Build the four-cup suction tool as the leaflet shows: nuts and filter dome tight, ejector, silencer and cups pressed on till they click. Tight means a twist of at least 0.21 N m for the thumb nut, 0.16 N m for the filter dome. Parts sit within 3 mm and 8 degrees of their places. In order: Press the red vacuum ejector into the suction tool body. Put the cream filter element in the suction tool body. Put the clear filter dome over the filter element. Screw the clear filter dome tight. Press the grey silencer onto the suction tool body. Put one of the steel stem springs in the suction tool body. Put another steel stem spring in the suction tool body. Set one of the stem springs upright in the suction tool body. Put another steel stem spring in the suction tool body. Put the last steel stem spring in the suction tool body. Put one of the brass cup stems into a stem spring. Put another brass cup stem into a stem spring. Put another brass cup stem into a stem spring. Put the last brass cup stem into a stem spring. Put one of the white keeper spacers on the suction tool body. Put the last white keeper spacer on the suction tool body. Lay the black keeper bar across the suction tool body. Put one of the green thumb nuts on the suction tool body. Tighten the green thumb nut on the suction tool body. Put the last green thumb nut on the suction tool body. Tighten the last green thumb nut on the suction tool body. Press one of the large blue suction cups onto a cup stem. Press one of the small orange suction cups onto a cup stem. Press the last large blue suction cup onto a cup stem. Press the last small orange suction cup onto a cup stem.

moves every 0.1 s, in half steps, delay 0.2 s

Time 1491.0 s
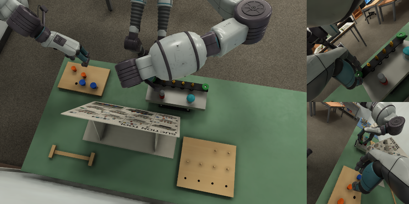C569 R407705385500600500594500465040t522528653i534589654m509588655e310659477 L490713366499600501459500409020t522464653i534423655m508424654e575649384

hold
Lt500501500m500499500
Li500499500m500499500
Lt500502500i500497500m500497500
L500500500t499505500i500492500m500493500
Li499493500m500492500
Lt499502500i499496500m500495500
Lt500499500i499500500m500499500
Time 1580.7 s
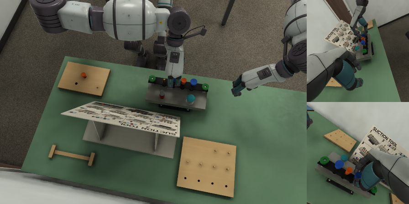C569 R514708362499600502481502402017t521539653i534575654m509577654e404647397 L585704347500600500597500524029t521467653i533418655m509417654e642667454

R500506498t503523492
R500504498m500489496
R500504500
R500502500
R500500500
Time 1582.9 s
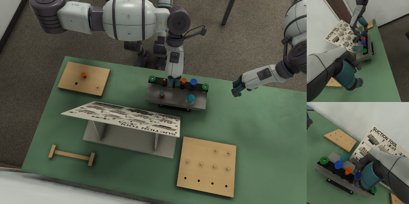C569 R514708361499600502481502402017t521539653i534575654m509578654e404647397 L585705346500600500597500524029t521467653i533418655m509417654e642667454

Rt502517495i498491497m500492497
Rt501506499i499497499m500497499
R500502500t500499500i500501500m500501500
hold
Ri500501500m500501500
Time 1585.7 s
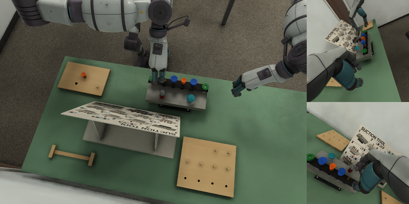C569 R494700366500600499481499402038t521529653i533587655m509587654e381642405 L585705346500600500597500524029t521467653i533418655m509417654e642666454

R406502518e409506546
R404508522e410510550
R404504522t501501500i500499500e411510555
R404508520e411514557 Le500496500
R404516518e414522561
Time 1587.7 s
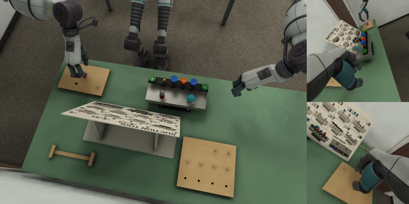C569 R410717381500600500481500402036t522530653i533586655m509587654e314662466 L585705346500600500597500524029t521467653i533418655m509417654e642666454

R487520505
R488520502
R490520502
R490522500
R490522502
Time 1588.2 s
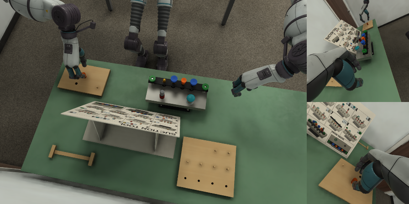C569 R406722381500600500481500402036t522530653i533586655m509587654e312665470 L585705346500600500597500524029t521467653i533418655m509417654e642666454

R490520500
R492512501
hold
hold
hold
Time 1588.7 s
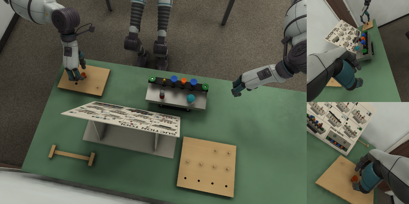C569 R404726382500600500481500402036t522530653i533586655m509587654e311667472 L585705346500600500597500524029t521467653i533418655m509417654e642666454

R502504500
R502506500
R502510500
R502512500
R502514500e503498495
R502514500
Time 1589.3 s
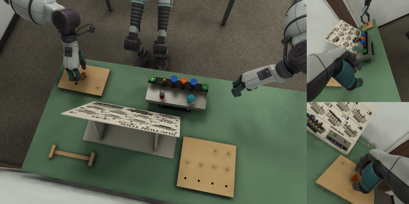C569 R404727382500600500481500402036t522530653i533586655m509587654e312668471 L585705346500600500597500524029t521467653i533418655m509417654e642666454

R500514500
R500514500
R500510500
R500508500
R500506500
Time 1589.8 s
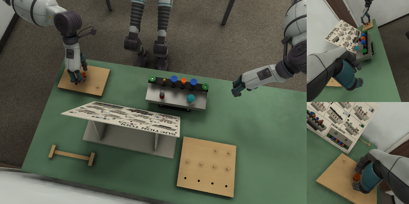C569 R405731381500600500481500402036t522530653i533586655m509587654e312669471 L585705346500600500597500524029t521467653i533418655m509417654e642666454

R500504500
R500502500
Ri500498500m500498500
Rt500504500i500495500m500495500
Ri500495500
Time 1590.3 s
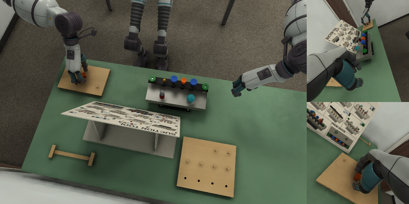C569 R405732381500600500481500402036t522530653i533586655m509587654e312669471 L585705346500600500597500524029t521467653i533418655m509417654e642666454

Ri500495500m500495500
Rt500503500i500495500m500495500
Rt500503500i500495500m500495500
Ri500495500m500495500
Rt499503500i500494500m500495500
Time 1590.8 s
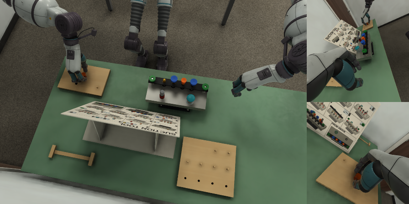C569 R405732382500600500481500402023t522535653i533578655m509579654e312669471 L585705346500600500597500524029t521467653i533418655m509417654e642666454

Rt499503500i500494500m500495500
Rt500503500i500494500m500495500
Rt500504501i500494500m500495500
Rt500502500i500498499m500499499
Rt501507498i499497498m500497498
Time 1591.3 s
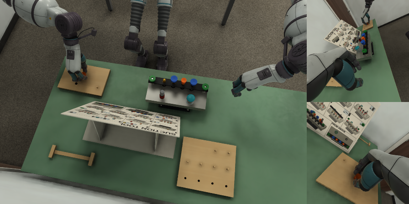C569 R405732381500600500481500402014t521537653i534570655m509572655e312669471 L585705346500600500597500524029t521467653i533418655m509417654e642666454

Rt501513496i499496498m500496497
Rt501514496i499494498m500494498
Rt501514496i499493498m500493497
hold
hold
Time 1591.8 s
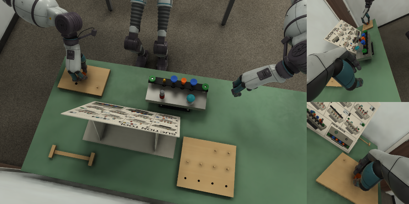C569 R405732382500600500481500402011t521540653i534570655m509572654e312669471 L585705346500600500597500524029t521467653i533418655m509417654e642666454

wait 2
R500492500
R500486500
R502480500
R502476500
R506464499
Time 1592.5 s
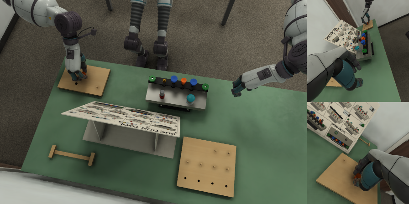C569 R405730382500600500481500402011t521540653i534569655m509572654e312668471 L585705346500600500597500524029t521467653i533418655m509417654e642666454

R510450498e508474488
R524438496e512468475
R537432493e517462462
R557446489e529468440
R570460485e541468423
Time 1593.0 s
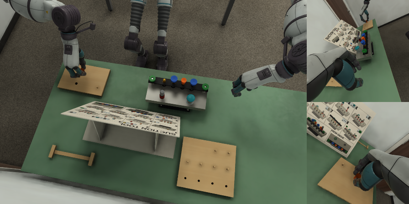C569 R408719381500600499481500402011t521540653i534569655m509572654e314662467 L584705346500600500597500524029t521467653i533418655m509417654e642667454

R580474483e549472413
R584476482e553472413
R586478484e557474414
R585478484e560474420
R582478483e563476423
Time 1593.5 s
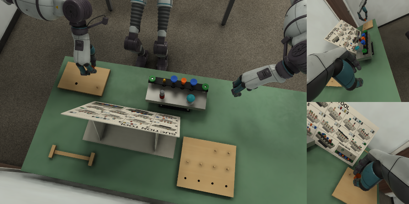C569 R426710377500600500481500402011t522540653i534569655m509572654e325655447 L585705346500600500597500524029t521467653i533418655m509417654e642667454

R580478483e564480427
R583478484e566476431 Le500496502
R583480488e569474436
R583484488e572478438 Le500510500
R586476484e576478439
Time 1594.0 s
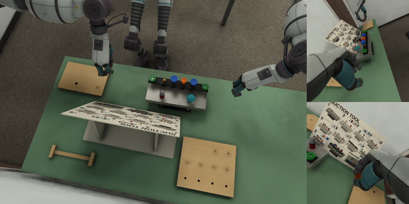C569 R447704373500600500481500402011t522540653i534569655m509572654e342649428 L584705346500600500597500524029t521467653i533418655m509417654e642667454

R588474481e579474442
R585490486e579488444
R585492484e578486451
R586494484e581484454
R586500484
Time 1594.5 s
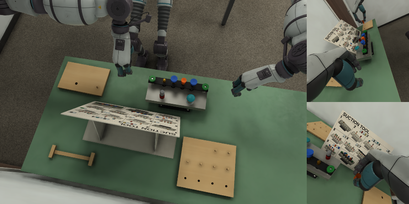C569 R469700370500600500481500402011t522540653i534569655m509572654e361644414 L585705347500600500597500524029t521467653i533418655m509417654e642666454

R588500483
R586500482
R584502482e581496466
R572502484e571494475
R559502489e557496481
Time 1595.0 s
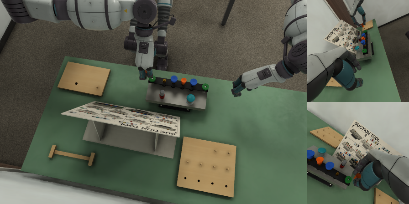C569 R490700365500600500481500402011t522540653i534569655m509572654e382643404 L585705346500600500597500524029t521467653i533418655m509417654e642667454

R538506495e536504487
R522508498e521506492
R512512500e511504496
R508514500
R508512499
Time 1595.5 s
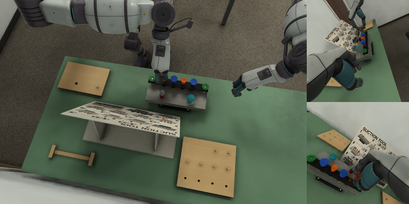C569 R502701363500600500481500402011t522540653i534569655m509572654e392643401 L585705346500600500597500524029t521467653i533418655m509417654e642666454

R508514499
R506510497
hold
hold
hold
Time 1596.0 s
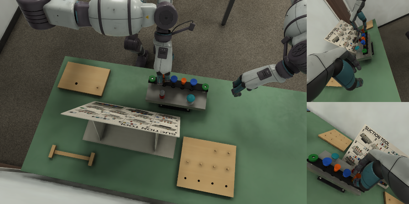C569 R504704363500600500481500402011t522540653i534569655m509572654e393644400 L585705346500600500597500524029t521467653i533418655m509417654e642667454

hold
R500500502t502516495i498492497m499491496
R500502502t503525491i497488495m499487494
R500504502t504528490i497486495m499486494
hold
R500504500t503527490
R500504500m498486493
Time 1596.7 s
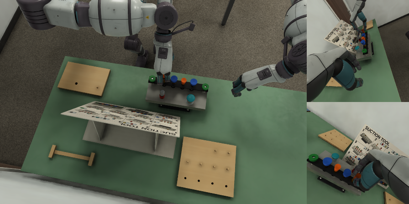C569 R504704363500600500481500402009t522541653i534569655m509572654e393645400 L585705346500600500597500524029t521467653i533418655m509417654e642667454

R500504502
R500504502
hold
R500502500
R500502500
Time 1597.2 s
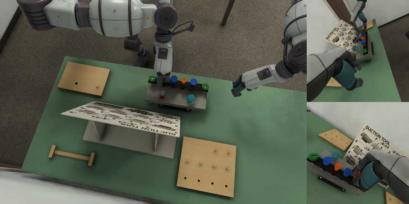C569 R504705363500600500481500402008t522542652i534568655m508572654e393645400 L585705346500600500597500524029t521467653i533418655m509417654e642667454

R500504500
hold
R502504500
R500504500
R500504500
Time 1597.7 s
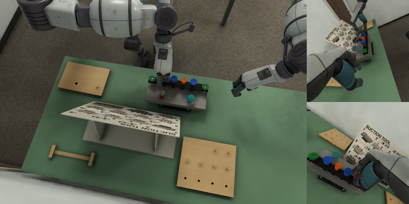C569 R504706363500600500481500402007t523542652i534566654m508572654e393646399 L585705346500600500597500524029t521467653i533418655m509417654e642667454

R498504500498500500500
R500504500
R500504500t501525491i497490496m500485493
hold
R500504502
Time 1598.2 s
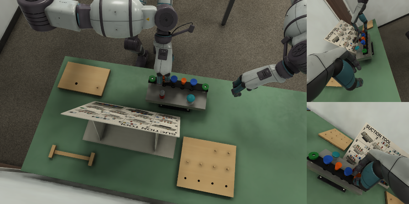C569 R504707363500600499481499402007t523542652i534566654m508572654e393646399 L585705346500600500597500524029t521467653i533418655m509417654e642667454

hold
hold
hold
R500502500t501529488i498487494m500483491
R500504498t501530488m500482491
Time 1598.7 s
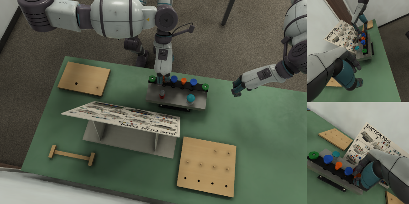C569 R504708363500600499481499402007t522542652i533567654m508572655e393646399 L585705346500600500597500524029t521467653i533418655m509417654e642667454

Rm499482491
R500506498i497489495
hold
R502508500
R500510498
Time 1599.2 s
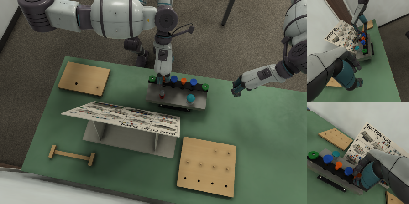C569 R504708363500600499481499402006t522543652i534565653m508572654e393647399 L585705347500600500597500524029t521467653i533418655m509417654e642667454

R500510498
R500512498
R500514498
R500516498
hold
R500518498
hold
